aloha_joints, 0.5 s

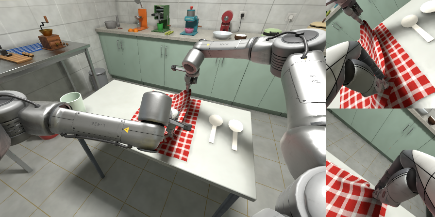R joints 90 68 -97 74 -108 62 -106, 745 -431 102, 0 0 -100, 76 -65 0, 0, tips 17 41 134, 18 56 136, 7 48 68, -11 47 60. L joints 88 19 -82 120 47 -77 85, 468 -197 107, 0 0 -100, -76 65 0, 0, tips 17 -44 134, 18 -58 136, 7 -49 68, -11 -47 60. Torso joints 585. Head -21 39. Camera 136 -34 534, 72 -28 -63, -36 -93 0
[1.536, 0.336, -1.431, 2.101, 0.815, -1.345, 1.476, 0.00, 0.017, -0.044, 0.134, 0.018, -0.058, 0.136, 0.007, -0.049, 0.068, -0.011, -0.047, 0.060, 1.567, 1.189, -1.687, 1.284, -1.893, 1.079, -1.856, 0.00, 0.017, 0.041, 0.134, 0.018, 0.056, 0.136, 0.007, 0.048, 0.068, -0.011, 0.047, 0.060, 0.585, -0.372, 0.681]

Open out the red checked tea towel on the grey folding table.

[1.508, 0.277, -1.469, 2.078, 0.758, -1.357, 1.510, 0.00, 0.023, -0.087, 0.109, 0.027, -0.014, 0.108, 0.007, -0.048, 0.068, -0.011, -0.047, 0.060, 1.529, 1.222, -1.696, 1.321, -1.921, 1.038, -1.831, 0.01, 0.023, 0.084, 0.110, 0.028, 0.012, 0.107, 0.007, 0.048, 0.068, -0.012, 0.046, 0.061, 0.585, -0.372, 0.681]
